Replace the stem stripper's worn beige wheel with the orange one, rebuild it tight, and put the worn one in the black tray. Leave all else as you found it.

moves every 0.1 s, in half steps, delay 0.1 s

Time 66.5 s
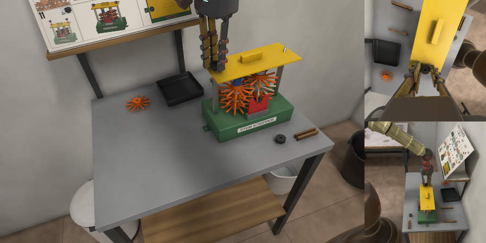C545 R513577375500600500568500427027e547447295

R503496497500382500500
R503496497500382500500
R503496497500382500500
R503496497500382500500
R505496496500380500500
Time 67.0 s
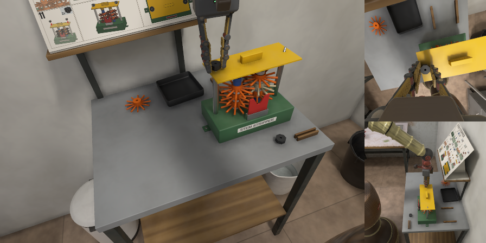C545 R514577375500600500597500523027e547447295

R505496496500380500500
R505496496502382499500
R505496496502382499500
R505496496502382499500
R506496498501380497500
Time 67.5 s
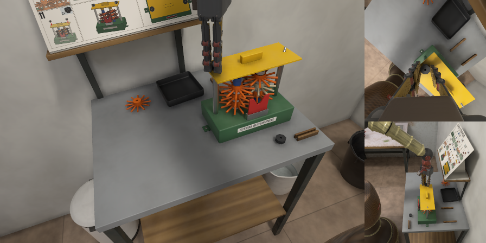C545 R513577376500600501528499596027e547447295

R506496498501380497500
R506496498502382499500
R506496498502382499500
R506496500502382499500
R504496500502380499500
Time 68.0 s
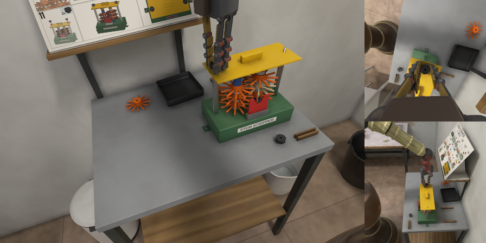C545 R512577376499600500430499571027e547447295

R504496500502382499500
R504496500502390499515
R504496499502428499512
hold
hold
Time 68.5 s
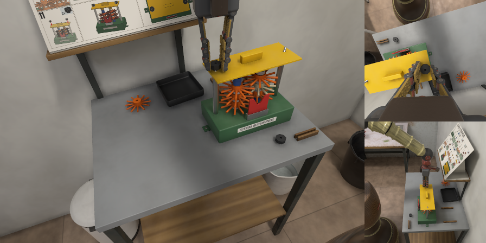C545 R512577375499600500401499486027e547447295

hold
R502496499500500500500
Re494496513
hold
hold
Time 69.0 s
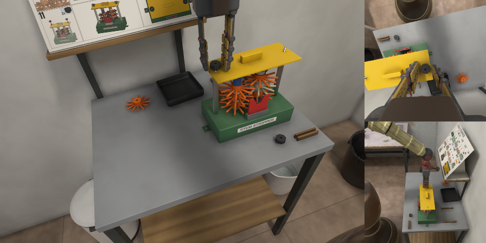C545 R512577375500600500401500484039e547447295

hold
R503496497
R503496497501508502500
R502496499501548502500
R502496499500590500500
